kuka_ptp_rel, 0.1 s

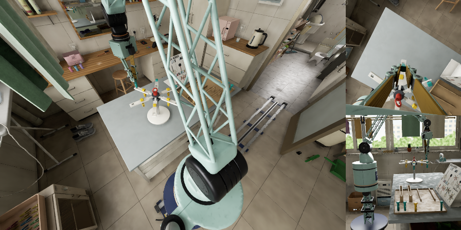R joints 5 29 104 0 48 -28, 756 -62 1168, -1 0 -100, 39 -92 0, 19. Torso joints 221. Base. Camera 38 163 1643, 48 -38 -79, -62 -78 0

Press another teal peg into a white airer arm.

PTP_REL {A1 -0.01, A2 0.13, A3 0.23, A4 -0.15, A5 -0.50, A6 0.12}
GRIP(0.0)
